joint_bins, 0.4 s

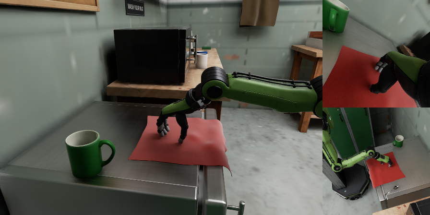R joints -4 21 107 -66 33, 473 -309 18, 7 -4 -100, 91 -40 8, 50, tips 13 15 124, 21 80 125, 4 79 125, -12 80 122. Torso joints 799. Camera 389 282 354, 18 -91 -37, -98 -19 -2

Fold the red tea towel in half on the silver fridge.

136 126 121 128 125 134 129 128 128 128 128 128 128 128 128 128 128 128 128
